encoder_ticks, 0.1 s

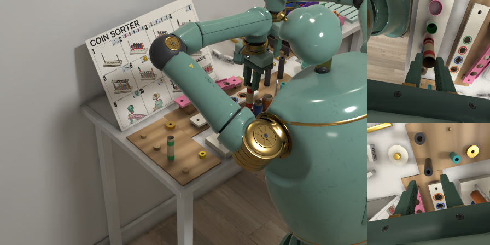R joints 122 48 -92 110 -116 117 113, 498 -215 140, 0 0 -100, -100 0 0, 40. L joints 134 14 -90 115 150 -103 42, 372 3 180, 0 1 -100, 100 1 0, 21. Torso joints 184. Base. Camera -605 1068 1241, 59 -49 -64, -64 -77 0
3433,2597,1000,3302,727,3382,3334,40,3571,2208,1025,3354,3752,871,2528,21,184,0,0,2048

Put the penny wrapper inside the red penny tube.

3433,2597,999,3302,727,3382,3334,40,3568,2206,1024,3355,3747,874,2529,20,184,0,0,2048
